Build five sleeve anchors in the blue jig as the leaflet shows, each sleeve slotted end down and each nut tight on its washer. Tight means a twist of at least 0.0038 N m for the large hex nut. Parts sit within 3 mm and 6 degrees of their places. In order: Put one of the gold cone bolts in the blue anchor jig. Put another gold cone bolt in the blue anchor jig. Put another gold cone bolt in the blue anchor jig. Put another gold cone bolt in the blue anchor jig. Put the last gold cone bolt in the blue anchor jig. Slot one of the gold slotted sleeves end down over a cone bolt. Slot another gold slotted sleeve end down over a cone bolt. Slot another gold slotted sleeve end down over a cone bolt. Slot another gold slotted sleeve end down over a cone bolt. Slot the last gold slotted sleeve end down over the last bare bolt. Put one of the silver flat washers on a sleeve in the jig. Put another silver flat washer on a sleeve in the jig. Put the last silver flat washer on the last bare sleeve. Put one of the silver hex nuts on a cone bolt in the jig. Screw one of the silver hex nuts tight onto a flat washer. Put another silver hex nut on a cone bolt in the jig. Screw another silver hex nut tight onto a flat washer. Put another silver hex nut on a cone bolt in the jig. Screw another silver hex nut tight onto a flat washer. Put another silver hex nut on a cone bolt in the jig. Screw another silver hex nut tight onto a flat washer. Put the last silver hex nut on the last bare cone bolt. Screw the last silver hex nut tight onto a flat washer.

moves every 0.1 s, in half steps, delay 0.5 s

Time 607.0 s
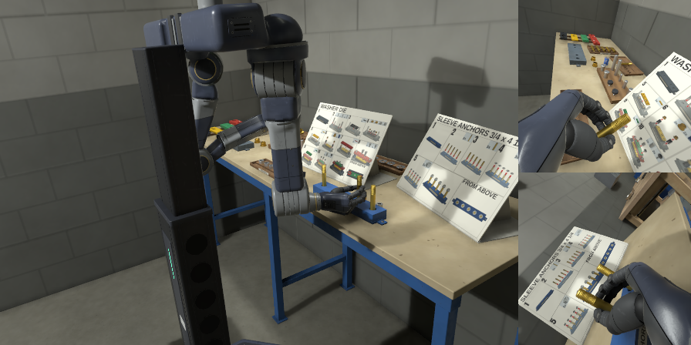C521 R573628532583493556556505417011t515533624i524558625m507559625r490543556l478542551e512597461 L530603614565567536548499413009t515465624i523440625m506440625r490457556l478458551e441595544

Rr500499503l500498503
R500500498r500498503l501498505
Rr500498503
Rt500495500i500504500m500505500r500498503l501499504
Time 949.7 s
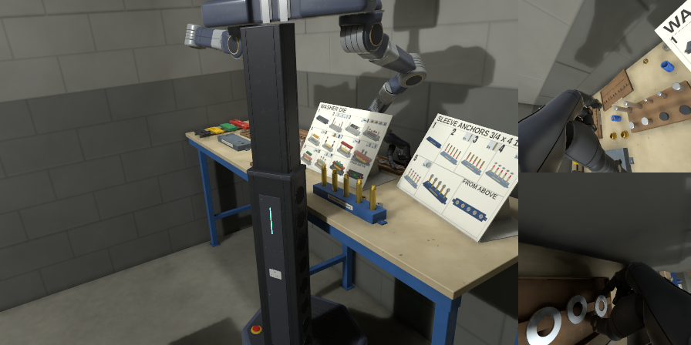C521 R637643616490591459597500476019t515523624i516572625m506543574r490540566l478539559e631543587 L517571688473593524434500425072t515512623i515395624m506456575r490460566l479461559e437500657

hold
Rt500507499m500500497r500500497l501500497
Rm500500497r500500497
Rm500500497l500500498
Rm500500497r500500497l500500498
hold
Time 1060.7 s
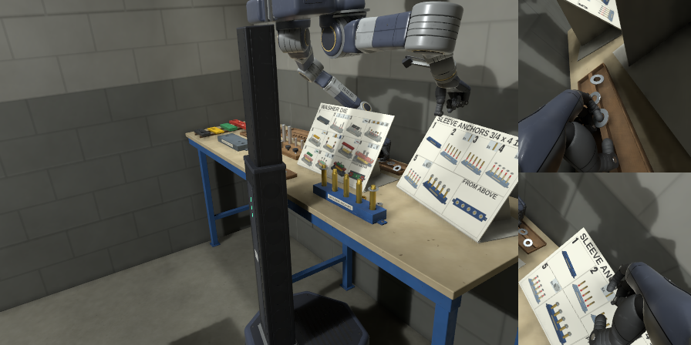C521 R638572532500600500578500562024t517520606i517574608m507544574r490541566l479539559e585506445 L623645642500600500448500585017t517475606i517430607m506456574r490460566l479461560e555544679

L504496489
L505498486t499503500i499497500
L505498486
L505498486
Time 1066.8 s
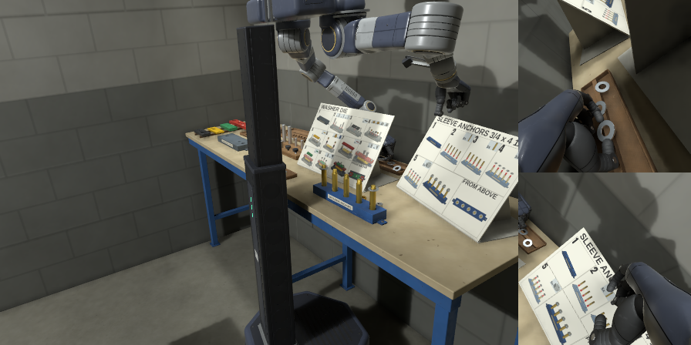C521 R638572532500600500578500562024t517520606i517574608m507544574r490541566l479539559e585506445 L626643638500600500448500585016t517475607i517432607m506456567r490458560l478460554e557544678

L502484500
L503468497500498500500
L506450499500496500500
L508428498500496500500
L506408499500496500500
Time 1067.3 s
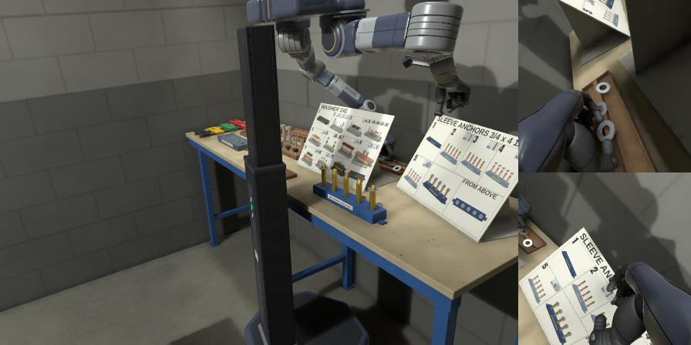C521 R638572532500600500578500562024t517520606i517574608m507544574r490541566l479539559e585506445 L626642638500600500448500585016t517475607i517432607m506456567r490458560l478460554e557543679

L500392498500496500500e482436529
L489378496
L479370497498498500500e459432526
L466368496t500498499i500504499e443440521
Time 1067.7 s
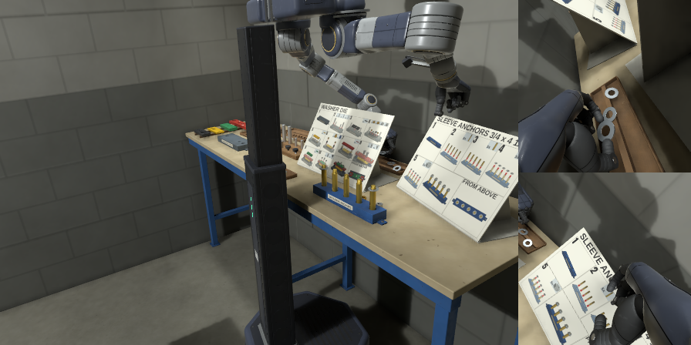C521 R638572532500600500578500562024t517520606i517574608m507544574r490541566l479539559e585506445 L628631637500600500446500584016t517475607i517432607m506456567r490458560l478460554e557535682

L452376495t500497499r500500499e434448517
L441390493500502500500i501505499e431458512
L436408490t500496498m500499499r500500498l501499499e430468508
L438426490m500499498e435478503
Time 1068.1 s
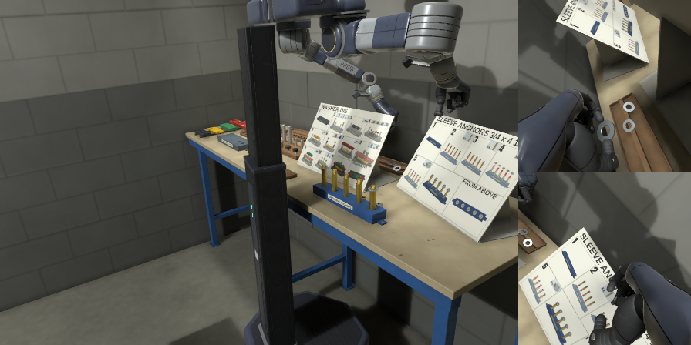C521 R638572532500600500578500562024t517520606i517574608m507544574r490541566l479539559e585506445 L627609637500600500444500583016t517475607i517432607m506456567r490458560l478460554e554523687

L444446490l500499499
L455462494r500499499l500500499e458496497
L470480495t500497499m500500499
L485492497t500499499i500503498m500501500
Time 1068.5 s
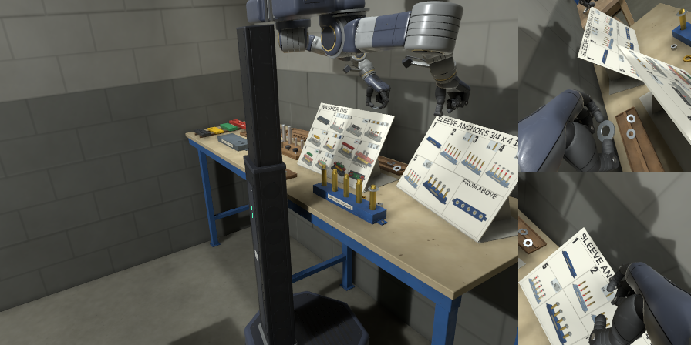C521 R638572532500600500578500562024t517520606i517574608m507544574r490541566l479539559e585506445 L616583636501600500444500583016t517475607i517433608m506456567r490458560l478460554e539511692

Lm500501501r500501501l500501501
L500498500500502502500i500504498m500500502r500501502l500501502
Lm500500502
L498500499500500500500
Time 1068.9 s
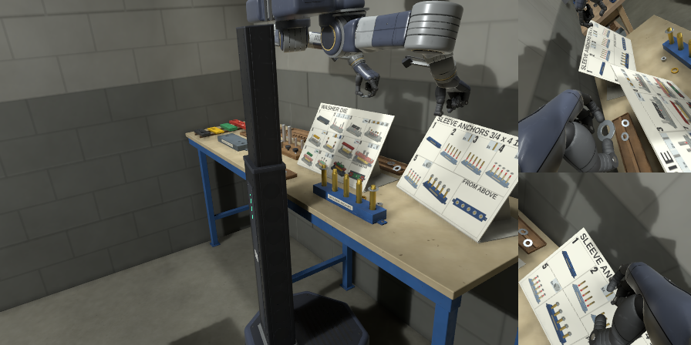C521 R638572532500600500578500562024t517520606i517574608m507544574r490541566l479539559e585505445 L604572634500600500444500583016t517475607i517432608m506455565r490457558l478459553e524507692

B500500503
B500500512
B499500523
B498500534
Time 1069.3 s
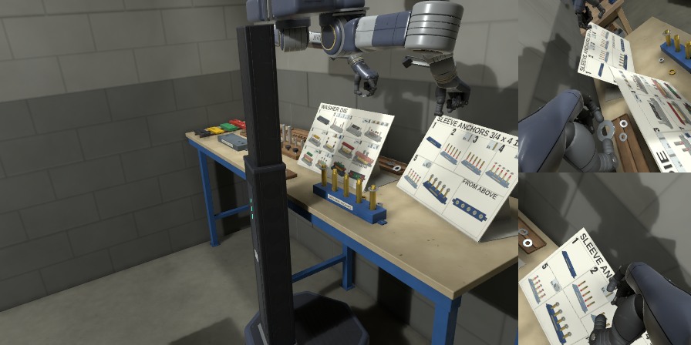C521 R638572532500600500578500562024t517520606i517574608m507544574r490541566l479539559e585505445 L604571634500600500445500583016t517475607i517432608m506456566r490458559l478460554e524506692

B498500544
B498500553
B497499561
B497499567
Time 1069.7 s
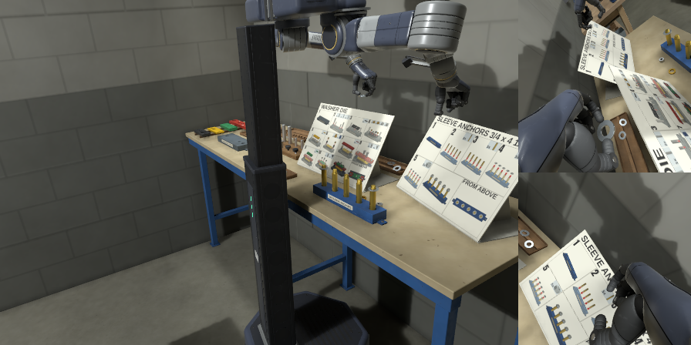C521 R639572534500600500577500564024t517520606i517574608m507544574r490541566l479539559e587505446 L602571636500600500443500582016t517475607i517432608m506456567r490458560l478460554e522506692

B497499572
L498498499 B497500575
B497500576
B497500575
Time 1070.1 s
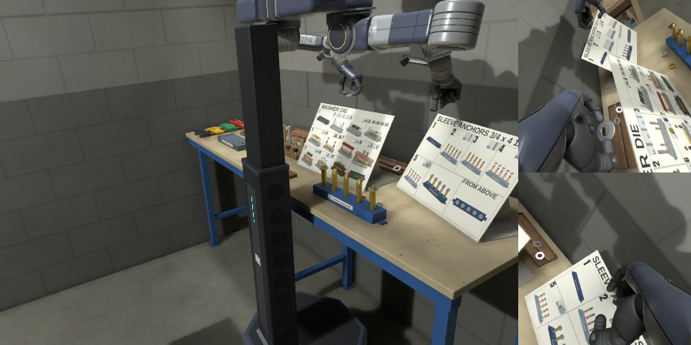C521 R641572554500600500565500576024t517520606i517574608m507544574r490541566l479539559e605505458 L587571647500600500430500571016t517475607i517432608m506456567r490458560l478460554e498506688

B497499574
B497499570
B497500564
B497500556
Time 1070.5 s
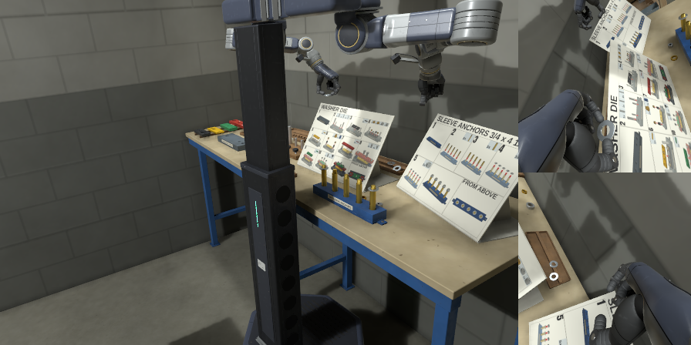C521 R639572576500600500548500588024t517520606i517574608m507544574r490541566l479539559e621505473 L568571657500600500417500555016t517475607i517432608m506456567r490458560l478460554e476506682

B498499548
B498499539
B499500529
B499500517
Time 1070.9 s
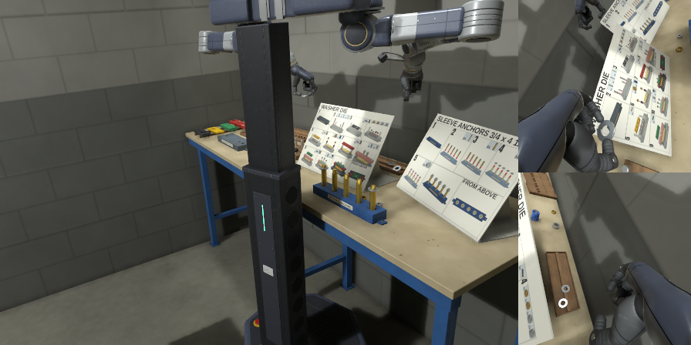C521 R630572603500600500525500597024t517520606i517574608m507544574r490541566l479539559e640505502 L541571665500600500406500533016t517475607i517432608m506456567r490458560l478460554e443507663

hold
hold
B500500500
R500500498
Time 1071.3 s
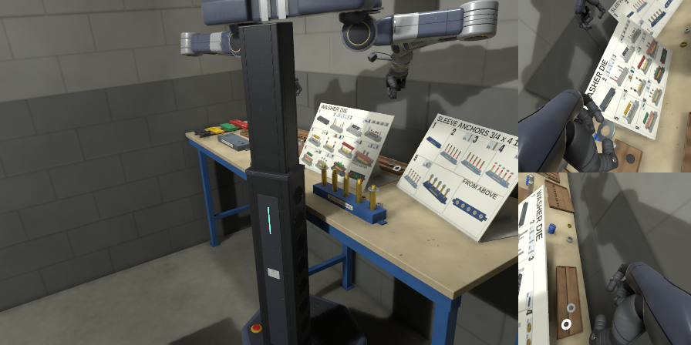C521 R624572615500600500514500599024t517520606i517574608m507544574r490541566l479539559e645505514 L528571665500600500402500522016t517475607i517432608m506456567r490458560l478460554e432507653

R500504502500498500500
R503512505499494502500e504510509
R506522509497490503500
R511532512497488503500e506526517
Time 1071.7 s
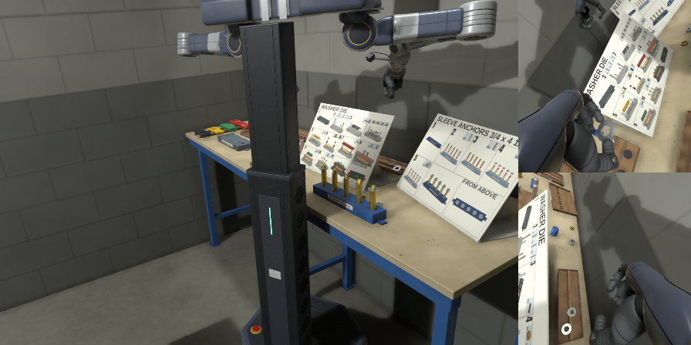C521 R623572617500600500512500599024t517520606i517574608m507544574r490541566l479539559e646505518 L526571665500600500402500520016t517475607i517432608m506456567r490458560l478460554e429507650

R512540516497486505500
R513548520497482507500e505540523
R515556521497480507500
R513566522499478506500
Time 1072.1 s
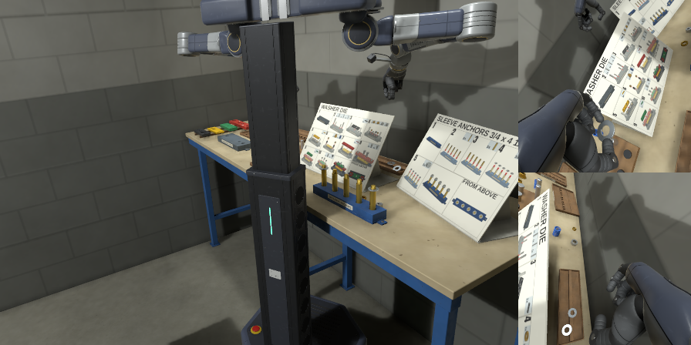C521 R623574618499600499509501600024t517520606i517574608m507544574r490541566l479539559e646506518 L526571665500600500402500520016t517475607i517432608m506456567r490458560l478460554e429506650

R511574520501478506500
R509580521503478503500e499552533
R508584519504478501500e498548535
R509588514506480501500e494548534
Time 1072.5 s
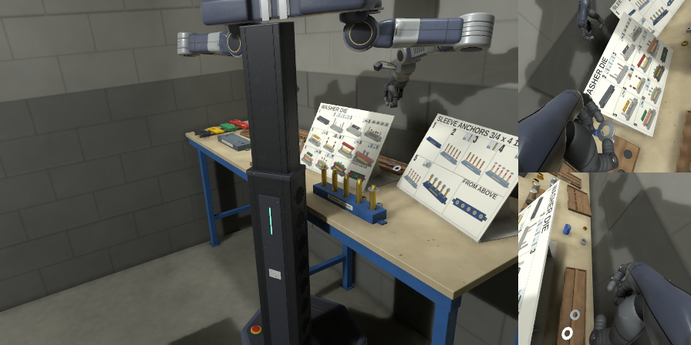C521 R627586622495600495494505600024t517520606i517574608m507544574r490541566l479539559e648515524 L526571665500600500402500520016t517475607i517432608m506456567r490458560l478460554e429506650

R507590511506480499500e489548533
R505590505505482497500e487546532
R504586501505484495500e486542530
R503578497504486493500e487538526
